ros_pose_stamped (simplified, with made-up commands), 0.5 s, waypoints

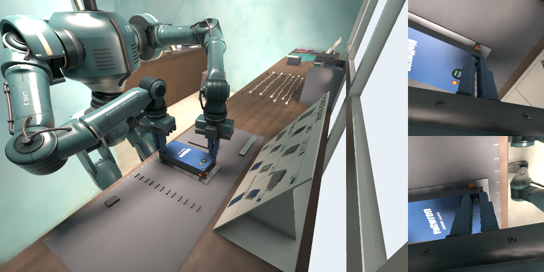R 348 -77 61, 0 0 -100, -100 -8 0, 12. L 518 -9 67, 0 0 -100, 98 20 0, 5. Base. Camera 754 -465 462, -43 72 -54, 85 52 2
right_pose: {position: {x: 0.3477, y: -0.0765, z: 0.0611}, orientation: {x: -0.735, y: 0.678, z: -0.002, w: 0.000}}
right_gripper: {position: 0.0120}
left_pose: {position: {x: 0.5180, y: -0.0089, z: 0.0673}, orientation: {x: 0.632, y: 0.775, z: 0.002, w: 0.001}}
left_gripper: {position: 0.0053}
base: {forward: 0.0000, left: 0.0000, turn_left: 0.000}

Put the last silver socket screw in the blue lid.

right_pose: {position: {x: 0.3480, y: -0.0763, z: 0.0610}, orientation: {x: -0.736, y: 0.677, z: -0.002, w: 0.000}}
left_pose: {position: {x: 0.5177, y: -0.0087, z: 0.0595}, orientation: {x: 0.632, y: 0.775, z: 0.002, w: 0.000}}
left_gripper: {position: 0.0000}
base: {forward: 0.0001, left: 0.0000, turn_left: 0.000}
